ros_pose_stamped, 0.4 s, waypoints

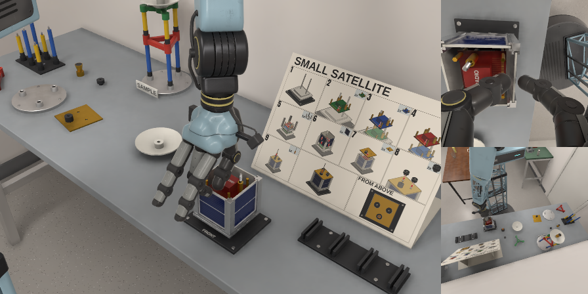R 348 -301 138, -9 2 -100, -95 30 9, 8, tips 0 -17 176, 30 118 162, 0 15 178, -30 117 164. Base. Camera -328 -623 774, 74 33 -59, 41 -91 0
pose: {position: {x: 0.3478, y: -0.3009, z: 0.1382}, orientation: {x: 0.592, y: -0.805, z: -0.034, w: 0.033}}
gripper: {position: 0.0084}
thumb: {thumb_x: 0.0000, thumb_y: -0.0170, thumb_z: 0.1758}
index: {index_x: 0.0303, index_y: 0.1183, index_z: 0.1619}
middle: {middle_x: 0.0000, middle_y: 0.0147, middle_z: 0.1777}
ring: {ring_x: -0.0303, ring_y: 0.1171, ring_z: 0.1636}
base: {forward: 0.0000, left: 0.0000, turn_left: 0.000}

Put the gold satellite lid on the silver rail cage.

pose: {position: {x: 0.3635, y: -0.2576, z: 0.1903}, orientation: {x: 0.677, y: -0.735, z: -0.032, w: 0.024}}
gripper: {position: 0.0310}
thumb: {thumb_x: 0.0000, thumb_y: -0.0294, thumb_z: 0.1759}
index: {index_x: 0.0303, index_y: 0.1236, index_z: 0.1574}
middle: {middle_x: 0.0000, middle_y: 0.0272, middle_z: 0.1777}
ring: {ring_x: -0.0303, ring_y: 0.1231, ring_z: 0.1588}
base: {forward: 0.0001, left: 0.0000, turn_left: 0.000}
